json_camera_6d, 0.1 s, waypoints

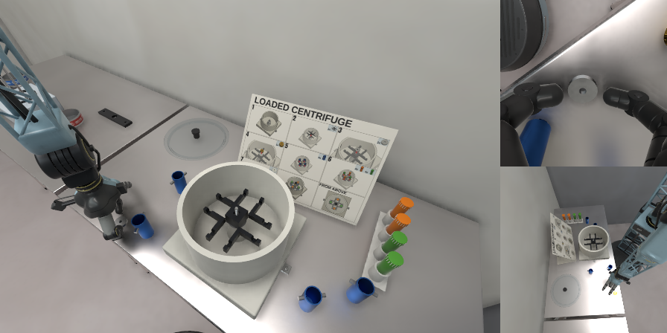R -394 164 698, -1 68 73, -35 -69 63, 44, tips 0 -35 158, 30 125 157, 0 33 160, -30 125 157. Camera 640, 1 -68 -74
{"arm": {"position": [-0.394, 0.164, 0.698], "rotation": [-0.936, 0.254, -0.242, -0.351, -0.690, 0.633], "gripper": 0.044, "thumb": [0.000, -0.035, 0.158], "index": [0.030, 0.125, 0.157], "middle": [0.000, 0.033, 0.160], "ring": [-0.030, 0.125, 0.157]}}

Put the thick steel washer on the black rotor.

{"arm": {"position": [-0.394, 0.169, 0.703], "rotation": [-0.936, 0.250, -0.246, -0.351, -0.690, 0.633], "gripper": 0.045, "thumb": [0.000, -0.035, 0.158], "index": [0.030, 0.125, 0.157], "middle": [0.000, 0.033, 0.160], "ring": [-0.030, 0.125, 0.157]}}
